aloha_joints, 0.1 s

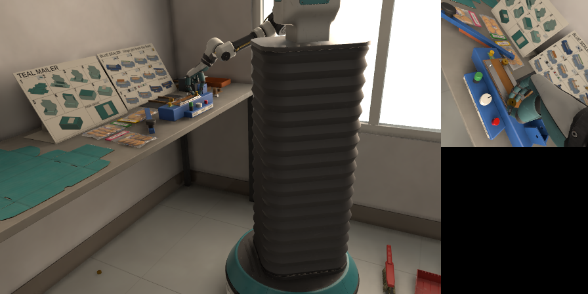R joints -30 53 107 28 -37 30, 339 -447 867, 0 0 -100, 100 -7 0, 15, tips 15 32 124, 24 62 125, 6 62 125, -10 41 57, -21 41 52. Torso joints 459. Base. Camera 395 1231 1277, -9 -92 -38, -99 11 -5
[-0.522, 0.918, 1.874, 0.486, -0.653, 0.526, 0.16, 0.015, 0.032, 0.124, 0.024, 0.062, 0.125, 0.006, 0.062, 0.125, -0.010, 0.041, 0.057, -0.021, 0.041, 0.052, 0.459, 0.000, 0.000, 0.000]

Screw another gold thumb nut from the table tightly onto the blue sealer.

[-0.444, 0.735, 1.894, 0.158, -0.913, 0.903, 0.00, 0.017, 0.039, 0.122, 0.023, 0.056, 0.124, 0.006, 0.059, 0.123, -0.011, 0.042, 0.056, -0.021, 0.041, 0.051, 0.459, 0.000, 0.000, 0.000]
